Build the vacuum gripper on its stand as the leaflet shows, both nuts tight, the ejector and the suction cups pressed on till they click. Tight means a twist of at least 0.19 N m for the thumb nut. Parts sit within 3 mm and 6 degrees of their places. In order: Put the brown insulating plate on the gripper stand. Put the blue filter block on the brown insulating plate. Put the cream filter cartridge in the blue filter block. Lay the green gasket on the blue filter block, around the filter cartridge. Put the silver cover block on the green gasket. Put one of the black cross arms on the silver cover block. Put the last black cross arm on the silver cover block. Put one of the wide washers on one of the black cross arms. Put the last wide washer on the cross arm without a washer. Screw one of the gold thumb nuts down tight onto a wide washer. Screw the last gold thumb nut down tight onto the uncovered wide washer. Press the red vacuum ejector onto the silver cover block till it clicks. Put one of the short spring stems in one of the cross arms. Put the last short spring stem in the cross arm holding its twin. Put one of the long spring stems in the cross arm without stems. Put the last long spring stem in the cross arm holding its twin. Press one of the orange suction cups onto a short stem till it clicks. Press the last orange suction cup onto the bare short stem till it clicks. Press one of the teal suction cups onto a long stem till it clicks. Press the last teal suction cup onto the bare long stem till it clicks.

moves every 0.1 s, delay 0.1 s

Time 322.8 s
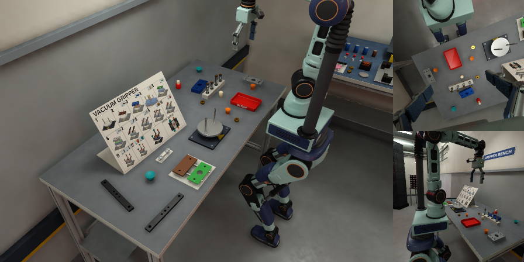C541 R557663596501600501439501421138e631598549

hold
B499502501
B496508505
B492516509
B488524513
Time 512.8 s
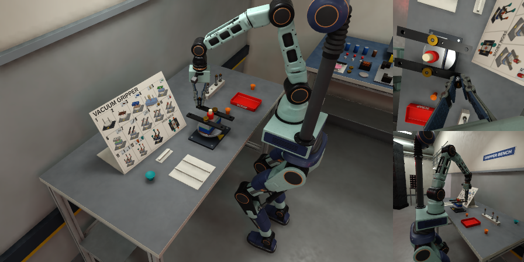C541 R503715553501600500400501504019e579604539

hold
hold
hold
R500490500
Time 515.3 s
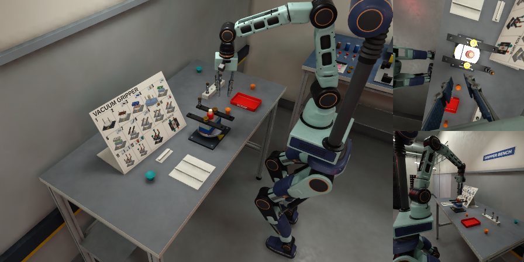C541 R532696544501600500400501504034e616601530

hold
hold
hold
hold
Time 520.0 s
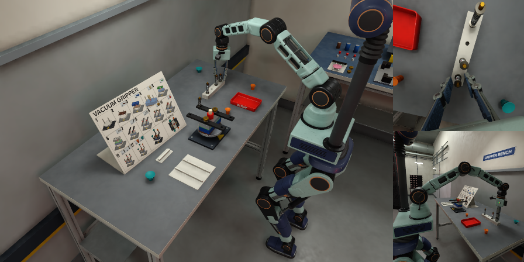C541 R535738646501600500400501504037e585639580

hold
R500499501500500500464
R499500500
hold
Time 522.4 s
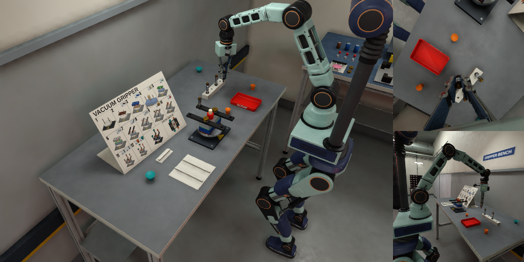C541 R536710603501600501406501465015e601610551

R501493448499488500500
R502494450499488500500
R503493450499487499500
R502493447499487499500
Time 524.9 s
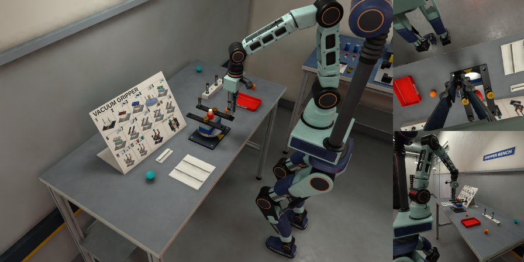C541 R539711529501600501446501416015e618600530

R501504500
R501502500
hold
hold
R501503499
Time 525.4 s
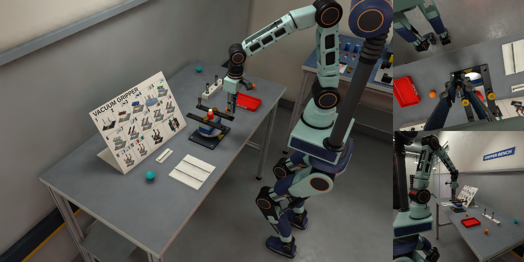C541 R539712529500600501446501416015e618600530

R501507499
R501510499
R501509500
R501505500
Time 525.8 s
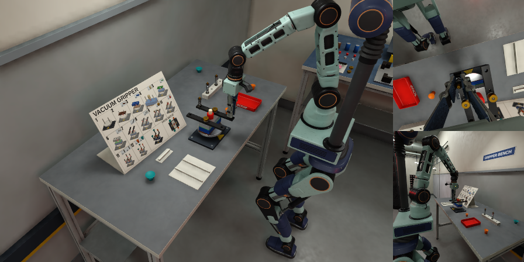C541 R539715529500600501446501416015e616601530

R501502500500500499519
hold
hold
hold
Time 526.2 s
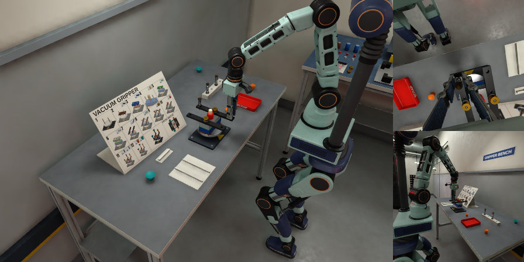C541 R540716529501600501446501416034e615601530

hold
hold
R500488499
R500476499
R500469499
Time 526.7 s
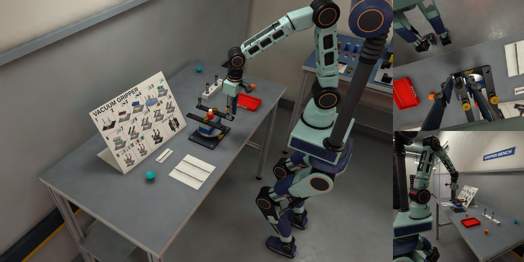C541 R540712529501600501446501416034e618600530

R500470501500500500505
R497471509
R495476518
R490488531500500500497
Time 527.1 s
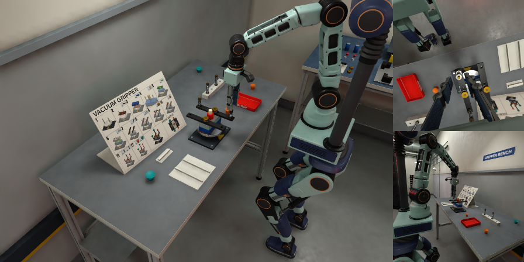C541 R539699532501600501446501416039e622599530

R487500543
R486506549
R486507550
R486507549
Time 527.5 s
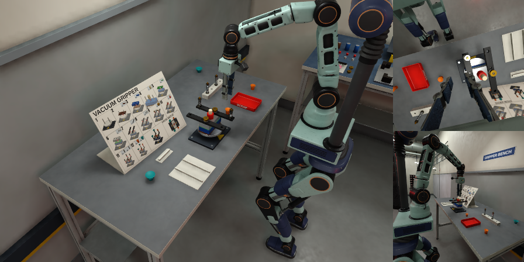C541 R534699550501600500446501416037e615601535

R485508551
R485507550
R485506550
R484506549
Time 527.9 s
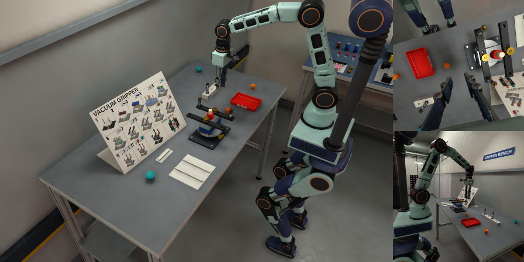C541 R527702572501600500446501416037e604606543

R484507550
R485508549
R486508549
R486508549
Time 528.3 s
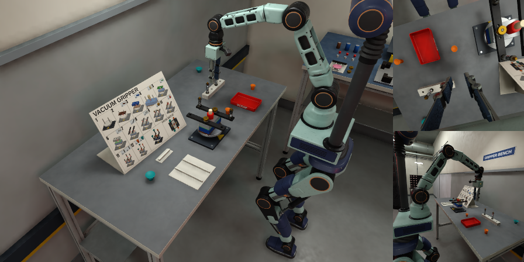C541 R521705594501600500446501416037e594615554

R487509547
R489517538
R493524526
R496524514
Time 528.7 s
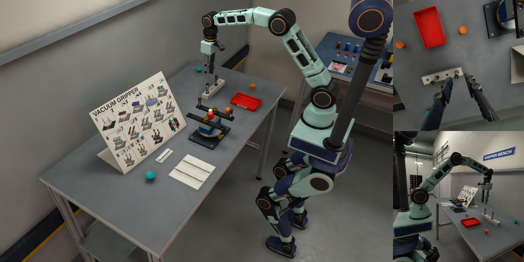C541 R516711613501600500446501416037e586625564

R499518504
R500509499
R500503499500500500500
hold
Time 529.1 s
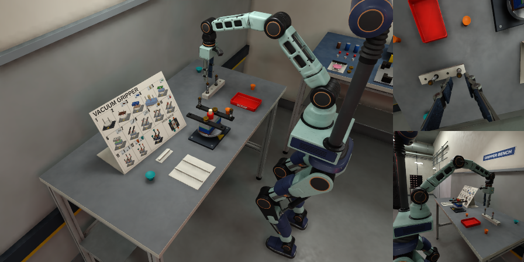C541 R516717615501600501446501416037e585627565

hold
R499511499
R497521499
R497526499
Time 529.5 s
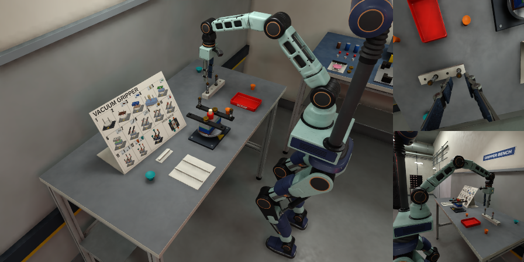C541 R515721615501600500446501416037e584628566

R499525500
R501525500
R501525500
R500522500
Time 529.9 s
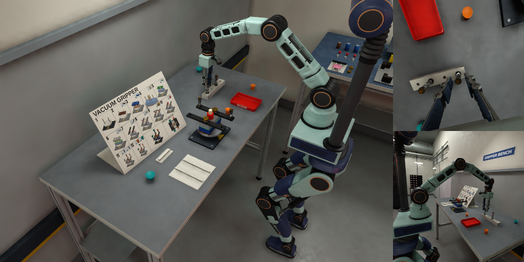C541 R515732615501600500446501416037e582632567

R500517500
R500509500
hold
hold
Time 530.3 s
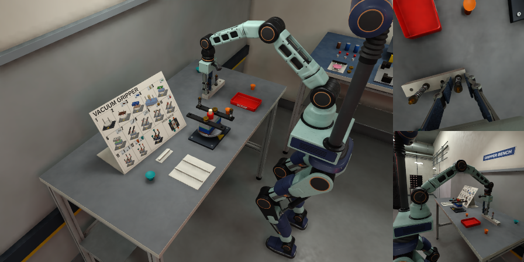C541 R515738614501600500446501416037e581633568

R500500500500500500464
hold
hold
hold
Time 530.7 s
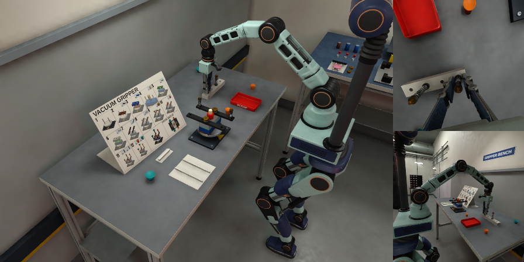C541 R515738614501600500446501416015e581633568

hold
hold
hold
hold
R500487499
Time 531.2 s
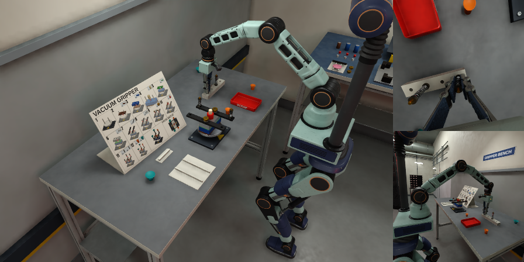C541 R515738614501600500446501416014e581633568

R500474499
R500466500
R499465500
R495464493
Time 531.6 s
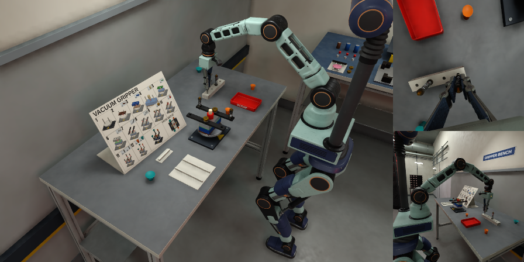C541 R515727614501600501446501416014e584629566

R491465483
R484473469
R480483457
R478489450
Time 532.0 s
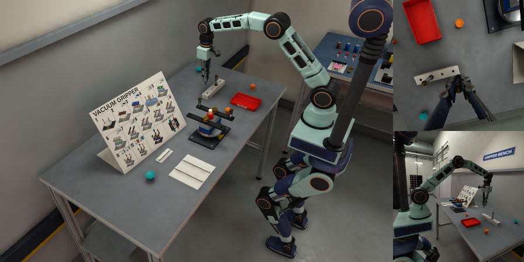C541 R510714605501600500446501416014e583625559

R478490449
R480490450
R481489448
R484488447
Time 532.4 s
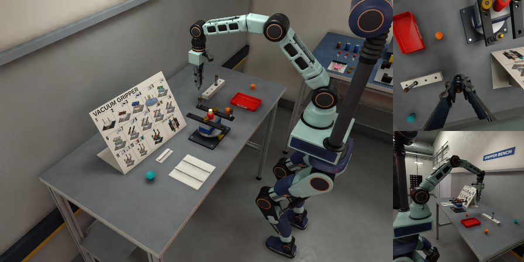C541 R500709583501600501446501416014e580624549

R487488446
R491489447
R493490448
R493490448
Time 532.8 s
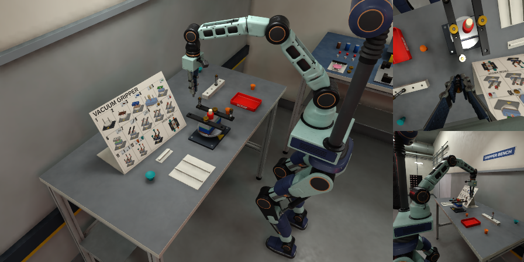C541 R495704559501600501446501416014e580622540

R493492449
R494500457
R495509467
R498515482
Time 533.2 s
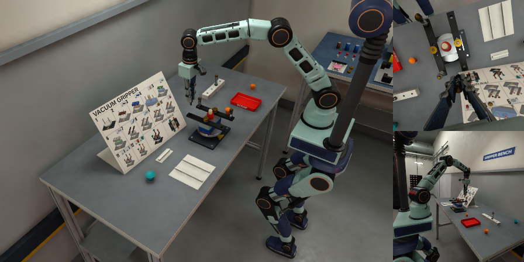C541 R492703539501600501446501416014e579622532

R500517493
R500511499
hold
hold
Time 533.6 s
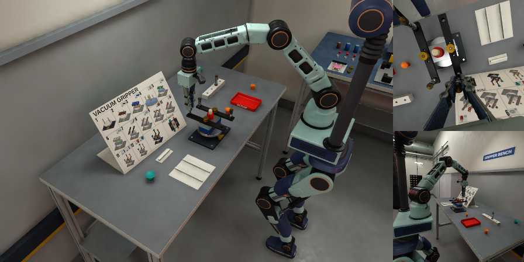C541 R491708535501600500446501416014e578623532

R501501500
R501504499
R501504498
R500504499
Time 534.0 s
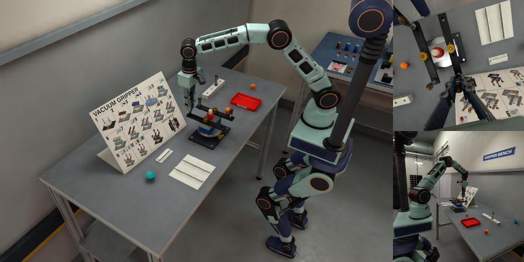C541 R492709535501600500446501416014e578622532

R500505500
R500506501
hold
hold
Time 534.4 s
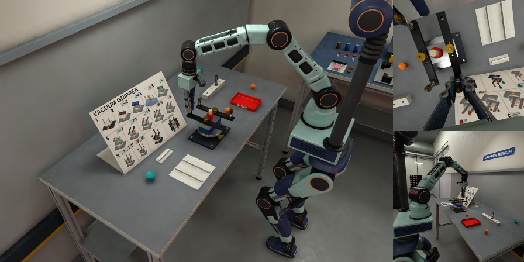C541 R492711535501600500446501416014e578623532

hold
hold
R499504499
R499508499
R499509499
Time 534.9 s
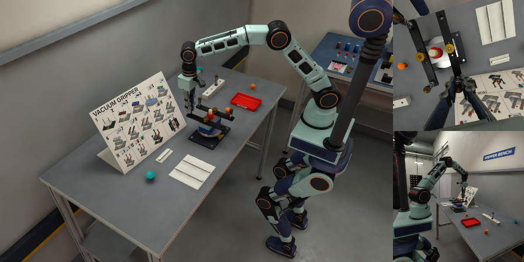C541 R492713535501600501446501416014e577623531

R499507499
R499504499
R499502499500500501519
hold
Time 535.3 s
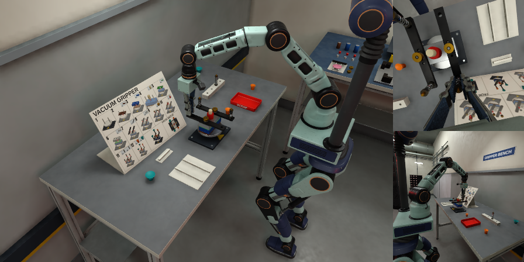C541 R491715535501600501446501416016e577624531

hold
hold
hold
hold
R501488500
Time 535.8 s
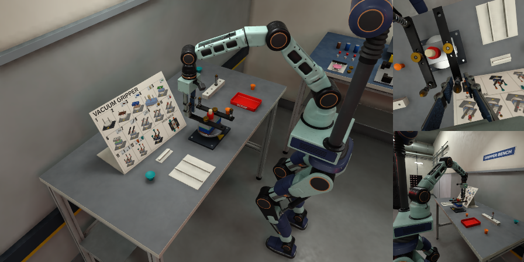C541 R491715535500600501446501416034e577624531

R501476500
R500469500
R500468500
R501466501
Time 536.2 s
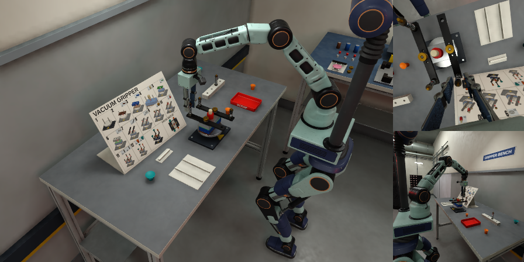C541 R491705535500600501446501416034e579621531

R503467505500500499505
R507477517
R511489531
R514498542500500500497
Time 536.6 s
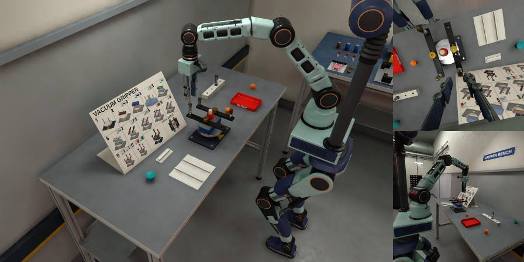C541 R494693540501600501446501416039e582619534

R515504547
R516507548
R517508548
R517509549
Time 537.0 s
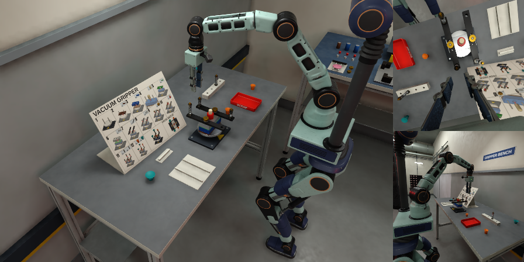C541 R501695560501600500446501416036e587616541

R516509550
R516508550
R518508551
R518508550
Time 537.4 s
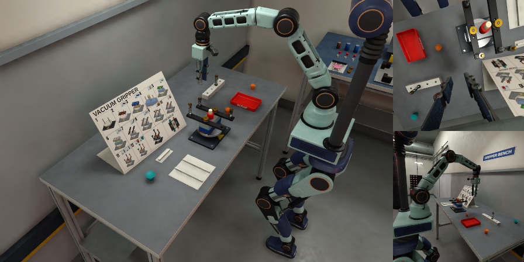C541 R508699582501600500446501416036e589617550

R518508550
R518507550
R518507550
R518507550
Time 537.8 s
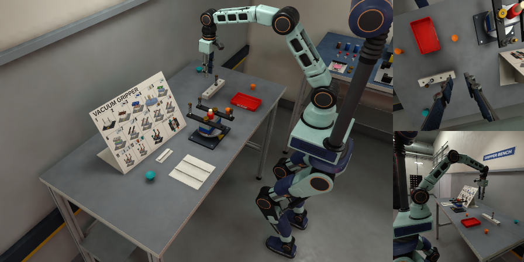C541 R517702604501600500446501416036e590619559

R519508550
R518509550
R516511547
R513518539
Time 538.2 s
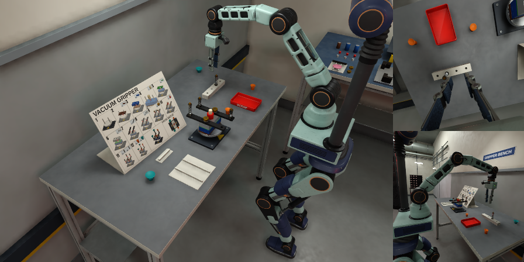C541 R525705626501600500446501416036e590626570

R509524528
R504523515
R502519506
R500511500
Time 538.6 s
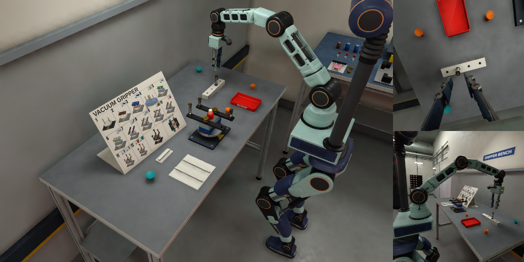C541 R528715636501600500446501416036e589630575

hold
hold
hold
R500510499
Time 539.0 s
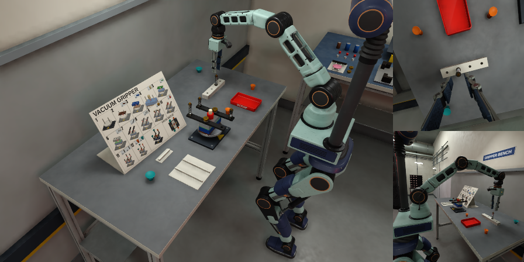C541 R528717636501600501446501416036e589630575

R501521499500499500500
R500527499
R500527499
R500526499
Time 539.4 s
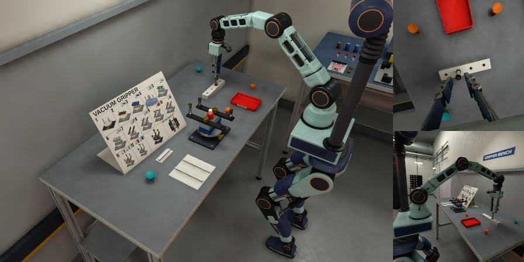C541 R528725635501600501447501415036e588632576

R500525500
R500521501
R501519500
R500510500
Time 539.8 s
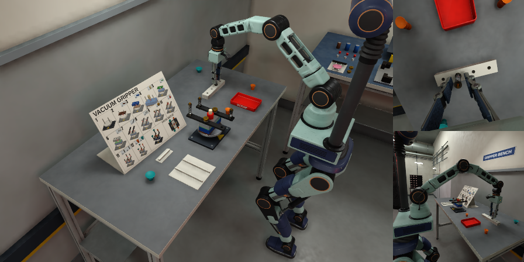C541 R528736636501600501447501415036e586635577

R500503500
hold
hold
hold
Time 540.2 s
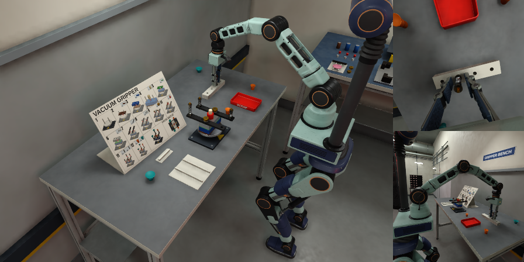C541 R529737635501600501447501415036e586635578

R500500500500500500464
hold
hold
hold
hold
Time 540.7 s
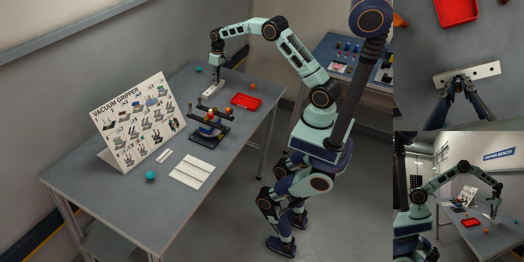C541 R529738635501600501447501415015e586635578

hold
hold
hold
R500488499
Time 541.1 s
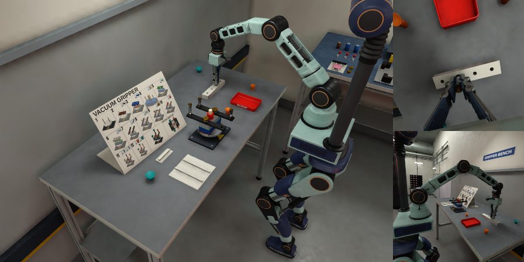C541 R529738635501600501447501415015e586635578

R501477499
R500470499
R500468498
R500462495
